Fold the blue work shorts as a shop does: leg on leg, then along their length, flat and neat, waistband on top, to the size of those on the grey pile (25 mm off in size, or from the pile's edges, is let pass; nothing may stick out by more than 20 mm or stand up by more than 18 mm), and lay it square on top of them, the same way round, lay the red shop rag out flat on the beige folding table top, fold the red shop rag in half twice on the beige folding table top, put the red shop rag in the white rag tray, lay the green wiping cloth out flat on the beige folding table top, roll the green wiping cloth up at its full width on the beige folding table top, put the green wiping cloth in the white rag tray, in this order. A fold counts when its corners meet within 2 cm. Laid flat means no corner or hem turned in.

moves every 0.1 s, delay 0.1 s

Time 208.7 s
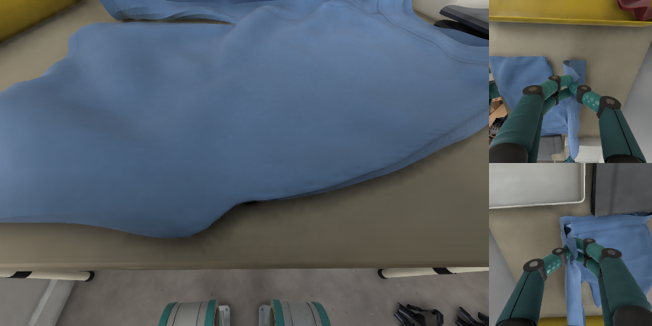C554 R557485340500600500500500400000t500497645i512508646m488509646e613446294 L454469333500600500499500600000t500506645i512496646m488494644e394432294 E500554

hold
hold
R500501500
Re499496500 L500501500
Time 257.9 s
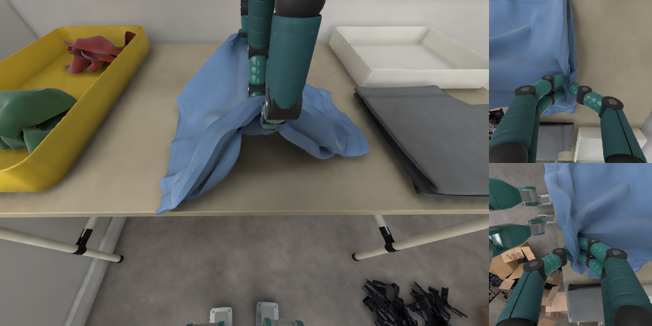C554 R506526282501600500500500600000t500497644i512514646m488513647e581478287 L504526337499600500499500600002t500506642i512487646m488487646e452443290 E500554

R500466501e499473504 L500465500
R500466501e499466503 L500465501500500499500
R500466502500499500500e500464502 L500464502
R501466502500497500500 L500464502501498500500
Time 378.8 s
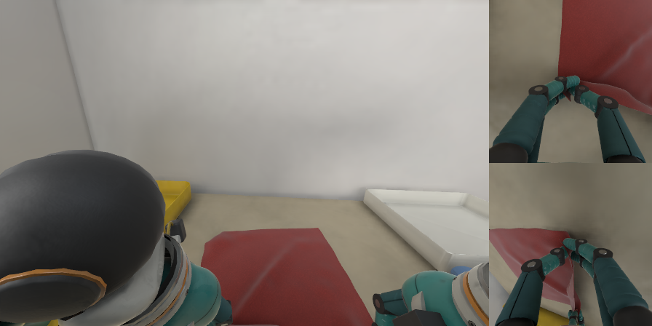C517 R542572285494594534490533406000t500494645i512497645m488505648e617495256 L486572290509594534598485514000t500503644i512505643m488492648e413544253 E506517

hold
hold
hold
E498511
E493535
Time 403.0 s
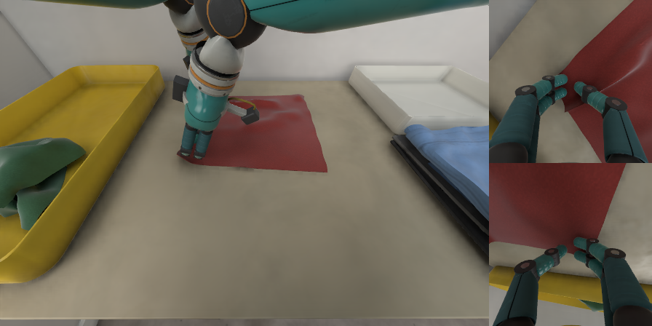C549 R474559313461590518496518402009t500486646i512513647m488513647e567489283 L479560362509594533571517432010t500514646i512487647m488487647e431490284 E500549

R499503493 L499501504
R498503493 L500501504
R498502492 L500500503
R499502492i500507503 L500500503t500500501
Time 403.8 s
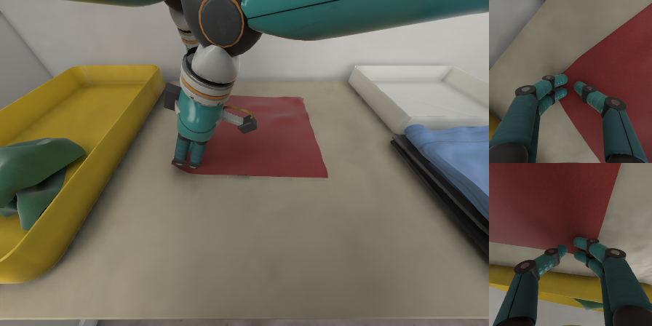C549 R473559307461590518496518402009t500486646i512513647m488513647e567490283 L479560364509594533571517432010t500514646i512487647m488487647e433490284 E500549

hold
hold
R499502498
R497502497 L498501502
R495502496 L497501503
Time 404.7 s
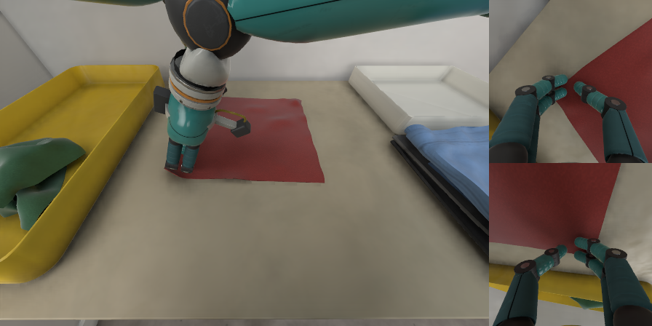C549 R470559305461590518496518402010t500486646i512514647m488513647e565491283 L478560366509594533571518432010t500514646i512487647m488487647e434489284 E500549

R494501496 L498501503
R495501496i500504502 L498500502
Ri500504502
Ri500503502
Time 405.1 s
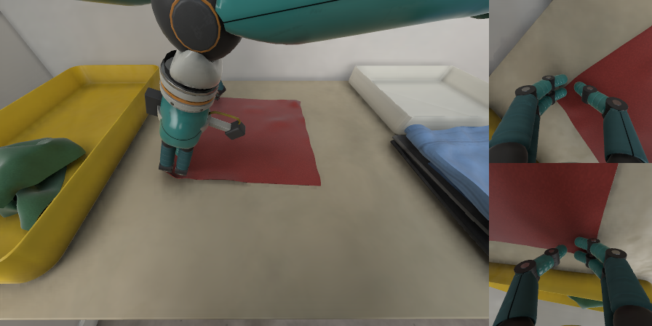C549 R469559304461590518496518402010t500486646i512514647m488513647e563491283 L477560367509594533571518432010t500514645i512487647m488487647e434489284 E500549

Ri500503501 L501501500i500501500
Lt500497499i500503499m500503499
R500497500t500492500i500512500m500508500 L500496500t500498499i500502499m500502499
R500488499t500490500i500516500m500511500 L500487500t500504500i500496500m500497500
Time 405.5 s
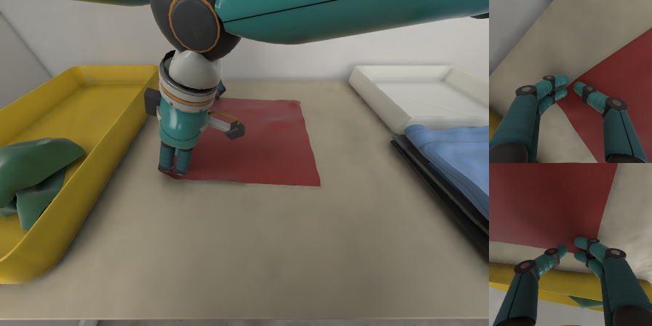C549 R469558303461591518496518402010t500486646i512515648m488513647e563491283 L477560367509594533571518432008t500513644i512489646m488488646e435489284 E500549

R500479500t500491500i500511499 L500478500t500510501i500490500m500490500
R501474501i500502499 L499473500499501500500t500511502i500488501m500488501
R504473503499500498500i500497499m500502500 L499473499498504501500t500508501
R511477505499500495500 L500475498498507503500
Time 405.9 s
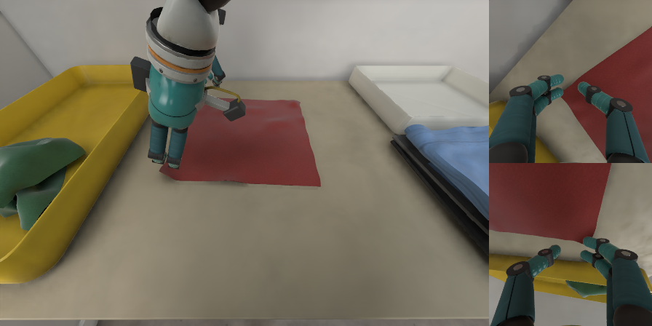C549 R469549304462591518496518402031t500476646i512526647m488523647e565487284 L477549367509594533570517431025t500522645i512480646m488480646e432486285 E500549

R519480509499500494500 L500479496499509504500
R528482513499501494500 L501482492498510504500
R535484515499501494500i500499500 L500484490498510504500
R540485518499500493500 L501485489498510504500
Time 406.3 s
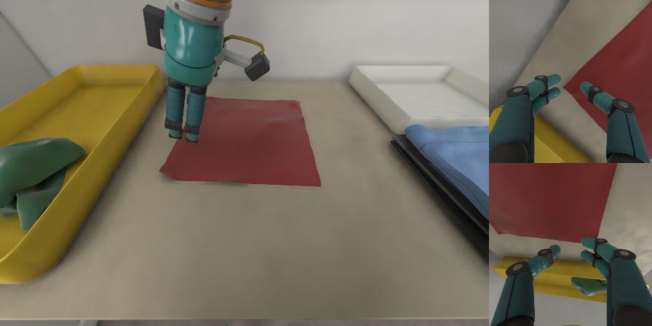C549 R479540308470594517497517401030t500476646i512524647m488523647e569478286 L477540364508595529559519421030t500524646i512477647m488477647e429481286 E500549

R542486520499500493500 L501486488498510504500
R544486521499501494500 L501486487498510504500
R543487522499501494500 L500486487498510504500e492489501
R541487523500500493500 L500485488498510504500
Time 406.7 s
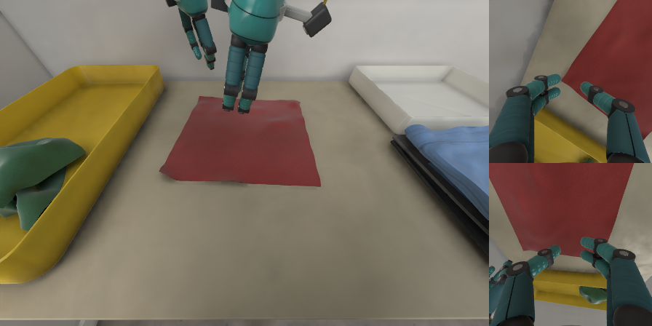C549 R499534317479596516497516401030t500476646i512523647m488523647e580471285 L477534358506596526544521413030t500524646i512477647m488477647e425477287 E500549

R537486523499500493500 L501485488497510504500
R533485522498500494500 L500485489497510504500
R531484522498500495500 L500484490496510503500
R530484523498500496500 L500483490495511503500
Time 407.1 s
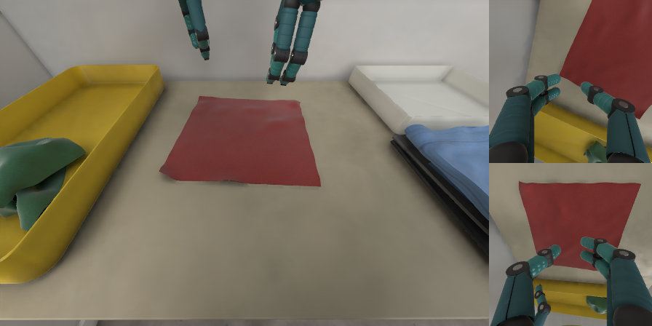C549 R515527327488598514499514401030t500476646i512523647m488523647e587465283 L477527353504598522529520406030t500524646i512477647m488477647e423472287 E500549

R529484524498501496500 L501483490495511503500
R528484525498501495500 L501484490495510503500
R527485524498500495500 L500485491495510503500
R525486523498500496500 L499486491496510503500
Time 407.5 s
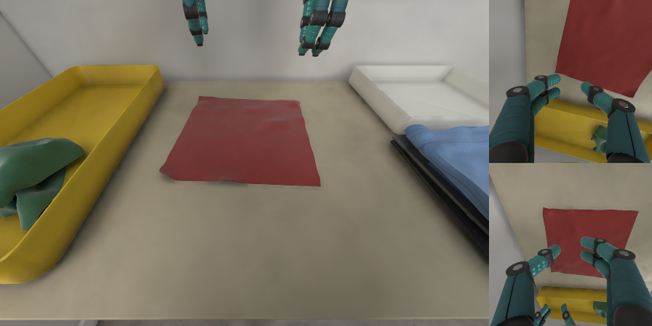C549 R528520337495599511499511401030t500476646i512523647m488523647e588460283 L477519349503599514512514402030t500524646i512477647m488477647e423468288 E500549

R522488520498500497500 L499489492497508502500
R517492515499500497500 L500491493497506502500
R510495510 L500494496498504501500
R504498505
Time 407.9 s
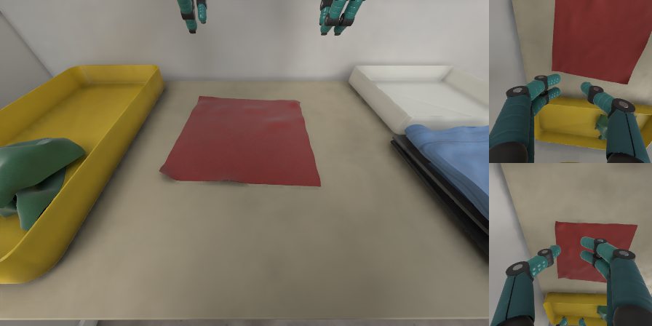C549 R537515345499600508500508400030t500476646i512523647m488523647e586458284 L477514345501600509501509400030t500524646i512477647m488477647e424465288 E500549

hold
hold
hold
L498503492499502501500t500495500i500505500m500505500
L496505483499504501500
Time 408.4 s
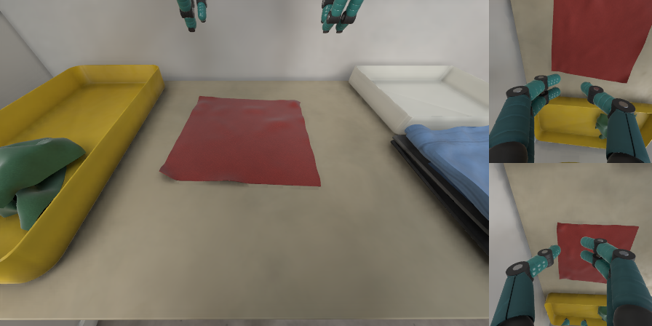C549 R537515346499600509500509400030t500476646i512523647m488523647e586457284 L477514345501600509500509400030t500524646i512477647m488477647e424465288 E500549

L494508475499507500500t500495500i500506500m500505500
L492511471498508500500t500495500i500506500m500506500e476505493
R500500500e499496500 L490515468497509501500t500495500i500505500m500505500
L490518467497510501500t500497499i500502499m500502499
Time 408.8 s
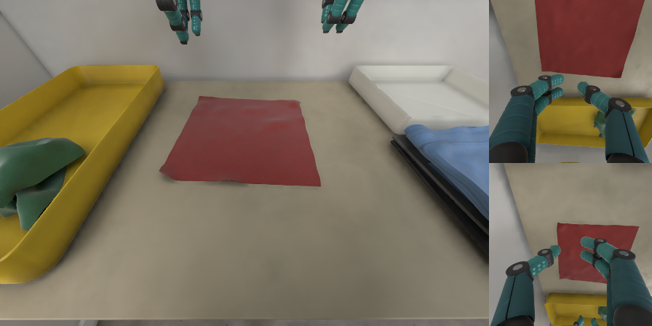C549 R537515346499600509500509400030t500476646i512523647m488523647e586457284 L474518335501600507490507401019t500519646i512483647m488482647e415467286 E500549

L491521467497511500500t500492497i500506498m500506498
L492524468497511500500t500497499i500502499m500502499
L493524470498510501500t500494498i500506499m500506499
L492524472498510501500t500491496i500508497m500508497
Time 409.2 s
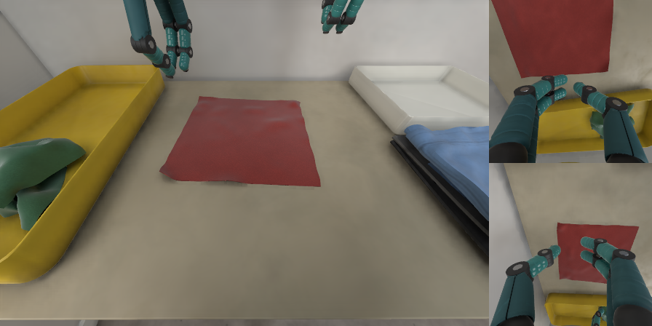C549 R537515346499600509500509400030t500476646i512523647m488523647e586457284 L470527320501600504474504403007t500512644i512488646m488487646e405472281 E500549

L492525475497511500500t500503501i500498501m500498501
L493526477497511500500t500505503m500496502
L493528479498510501500
L494530481499510500500m500498501
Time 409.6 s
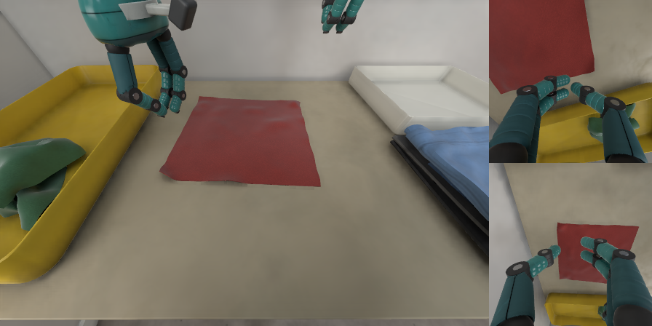C549 R537515346499600509500509400030t500476646i512523647m488523647e586456284 L467538309500600500459500409005t500511644i512489646m488489646e399478277 E500549

L496530483500509500500
L496529486500508500500
L498524489500507500500
L499518493500505500500
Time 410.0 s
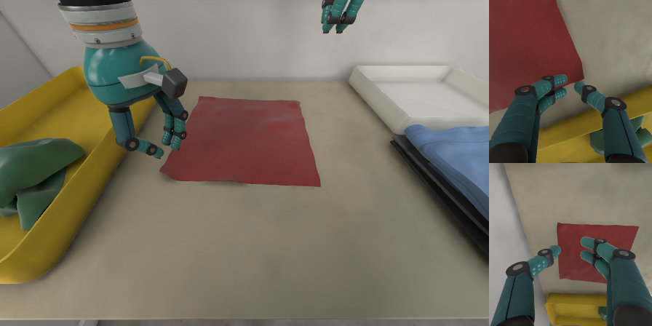C549 R537515346499600509500509400030t500476646i512523647m488523647e586456284 L465551301500600500447500416010t500514646i512487646m488487647e396485273 E500549

L500510496500503500500
hold
hold
hold
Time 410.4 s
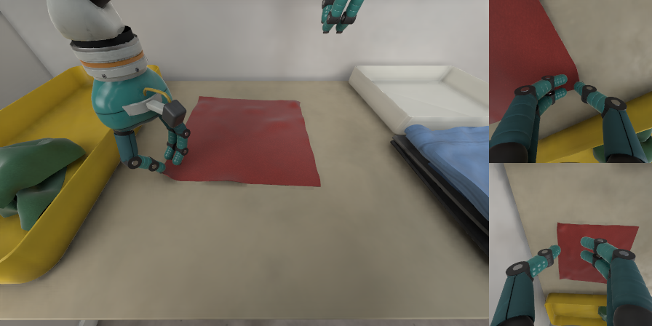C549 R537515346499600509500509400030t500476646i512523647m488523647e586456284 L464556299500600500442500418010t500514646i512487646m488487647e396487272 E500549

L500503500
L500506500
L500507500
L499507500
L499507500500500499500e499500500
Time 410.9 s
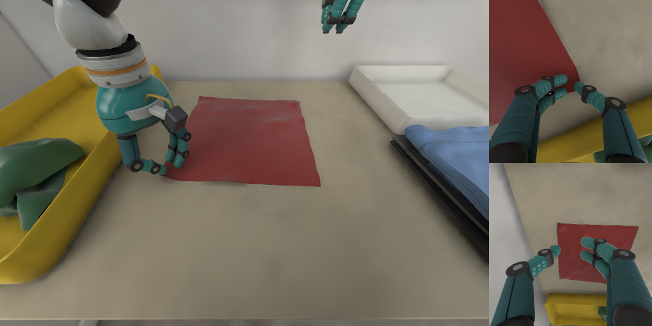C549 R537515346499600509500509400030t500476646i512523647m488523647e586456284 L464558299500600499442499418010t500514646i512487646m488487647e396488272 E500549

L500506500
L500503500
L500502500
hold
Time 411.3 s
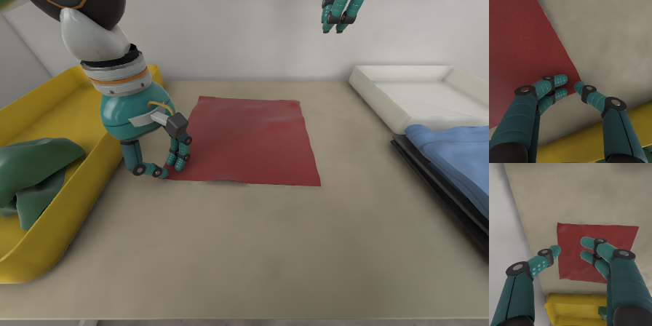C549 R537515346499600509500509400030t500476646i512523647m488523647e586456284 L464560299501600500442500418010t500514646i512487646m488487646e396488272 E500549

hold
Lm500499501
hold
Li500499501m500498501
Lt500500499
L500501499t500504499i500495501m500494501
L500494499t500511500i500487501m500486501
L500484500t500510500i500485500m500484500
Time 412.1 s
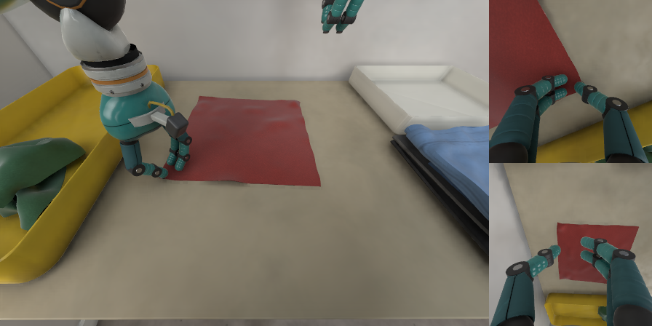C549 R537515346499600509500509400030t500476646i512523647m488523647e586456284 L464560299501600500442500418013t500516645i512486647m488486647e396488272 E500549

L500474502501498501500i500491500m500491500
L501469503500497501500i500498499m500498499
L502468509500493500500i500502500m500502500
L503468517500489500500m500503500
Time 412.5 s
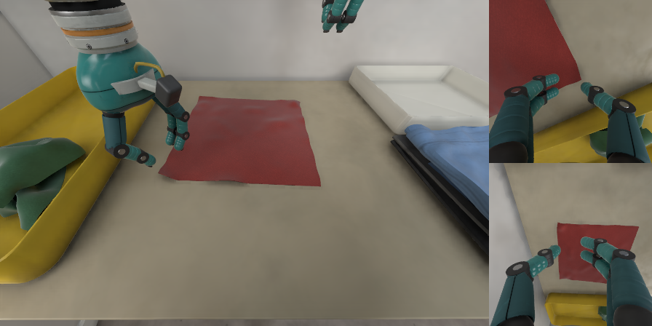C549 R537515346499600509500509400030t500476646i512523647m488523647e586456284 L465548300500600500445500416033t500524645i512475647m488474647e395483273 E500549

L504468525500488500500m500502500
L506469532500488500500
L505472535500488500500
L503474536500488500500
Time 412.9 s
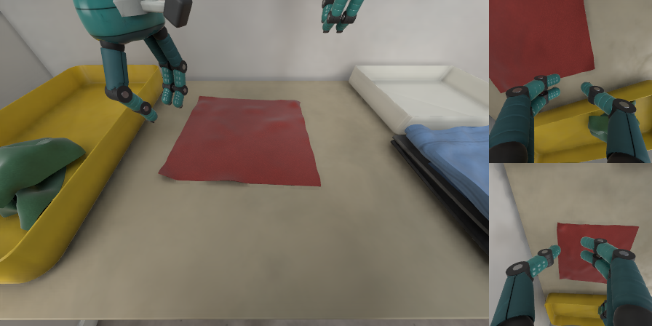C549 R537515346499600509500509400030t500476646i512523647m488523647e586456284 L467534312500600500462500408031t500525645i512477647m488477647e399477277 E500549

L503476536501487500500
L505477534502486500500
L506479534503485500500
L506481535504485499500
